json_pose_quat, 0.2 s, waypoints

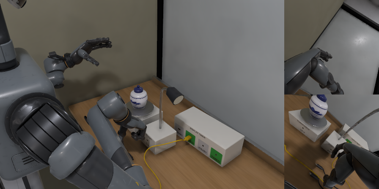R 391 -4 92, -15 -1 -99, 99 3 -15, 35, tips 17 7 120, 26 73 109, 6 44 75, -13 40 67. L 432 279 356, 58 -81 -5, -71 -48 -51, 96, tips 17 13 122, 29 -106 123, 6 -107 125, -18 -107 121. Base. Camera 13 -675 766, 46 72 -52, 83 -55 -2
{"right": {"position": [0.391, -0.004, 0.092], "rotation": [0.051, -0.695, -0.715, 0.057], "gripper": 0.035, "thumb": [0.017, 0.007, 0.120], "index": [0.026, 0.073, 0.109], "middle": [0.006, 0.044, 0.075], "ring": [-0.013, 0.040, 0.067]}, "left": {"position": [0.432, 0.279, 0.356], "rotation": [0.140, 0.533, -0.492, 0.674], "gripper": 0.096, "thumb": [0.017, 0.013, 0.122], "index": [0.029, -0.106, 0.123], "middle": [0.006, -0.107, 0.125], "ring": [-0.018, -0.107, 0.121]}, "base": [0.000, 0.000, 0.000]}

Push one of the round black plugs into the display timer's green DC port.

{"right": {"position": [0.391, -0.003, 0.084], "rotation": [0.055, -0.695, -0.714, 0.058], "gripper": 0.024, "thumb": [0.017, 0.018, 0.107], "index": [0.026, 0.068, 0.109], "ring": [-0.014, 0.040, 0.067]}, "left": {"index": [0.029, -0.106, 0.124]}}
